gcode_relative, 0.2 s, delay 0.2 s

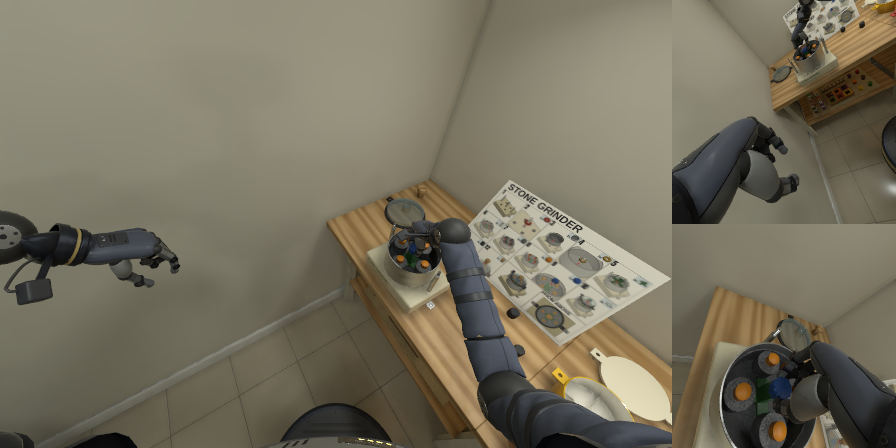R 584 -241 160, 0 0 -100, 100 2 0, 14, tips 10 26 125, 20 65 125, 7 45 69, -10 41 63, -22 40 56. L 390 360 332, 0 -1 -100, -64 76 -1, 19, tips 15 -23 124, 15 -71 125, 6 -43 74, -10 -41 66, -21 -39 60. Base. Head 0 49. Camera 129 0 788, 66 0 -75, 0 -100 0

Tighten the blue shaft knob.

T1 G91 G1 X0.0 Y0.0 Z0.0 A0.0 B0.0 C0.0 S16.9
T1 M100 (thumb) -2.4 -17.6 2.8
T1 M100 (index) -2.4 16.3 3.1
T2 G91 G1 X0.0 Y0.0 Z0.0 A0.0 B0.0 C0.0 S18.4
